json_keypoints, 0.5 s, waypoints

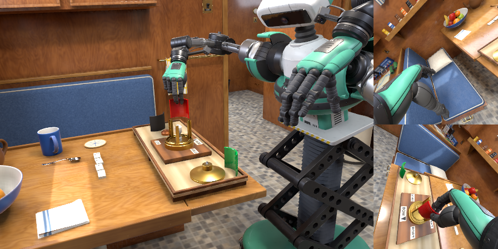R 471 -187 204, 4 2 -100, 54 84 4, 0, tips 15 38 124, 24 53 125, 7 53 126, -10 42 56, -22 41 51. L 410 400 301, 0 0 -100, -100 0 0, 96, tips 15 12 123, 21 -106 124, 4 -106 125, -13 -107 122, -28 -104 102. Base. Camera 807 832 471, -31 -89 -32, -94 35 -5
{"right": {"points": [466.4, -189.8, 323.9, 466.0, -195.5, 203.6, 477.0, -178.5, 204.5], "thumb": [14.9, 37.8, 124.1], "index": [23.9, 53.1, 125.3], "middle": [6.6, 53.0, 125.5], "ring": [-9.9, 42.2, 56.0], "little": [-21.7, 40.9, 51.0]}, "left": {"points": [410.0, 400.0, 420.5, 351.9, 400.0, 300.6, 467.9, 400.0, 300.5], "thumb": [15.1, 12.0, 123.1], "index": [21.1, -105.7, 124.2], "middle": [4.0, -106.2, 125.3], "ring": [-12.5, -106.9, 121.5], "little": [-28.1, -104.4, 102.2]}, "base": [0.0, 0.0, 0.000]}

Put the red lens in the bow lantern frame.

{"right": {"points": [467.7, -188.3, 316.5, 467.0, -194.0, 196.2, 478.2, -176.8, 197.0], "thumb": [16.9, 53.6, 118.2], "index": [21.7, 44.4, 121.7], "middle": [5.6, 44.3, 121.3], "ring": [-10.0, 42.4, 55.8], "little": [-21.1, 40.5, 51.3]}, "left": {"points": [409.9, 399.8, 421.1, 351.9, 399.7, 301.1, 467.9, 399.8, 301.1]}, "base": [-0.3, 0.2, -0.001]}
